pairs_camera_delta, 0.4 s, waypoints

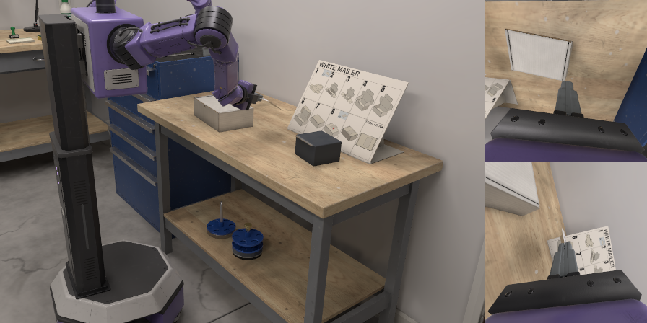R 55 -235 1791, 52 -4 85, 32 -92 -24, 0. L -151 -458 2056, 9 95 31, -47 -23 85, 0. Base. Camera 670, 2 -92 -40

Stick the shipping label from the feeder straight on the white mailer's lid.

R: position x=-107 y=-45 z=+112 rotation rx=+0.1 ry=-1.4 rz=-0.3 grip=-1 | L: position x=+0 y=+0 z=+0 | base forward=+0 left=+0 turn_left=+0.0
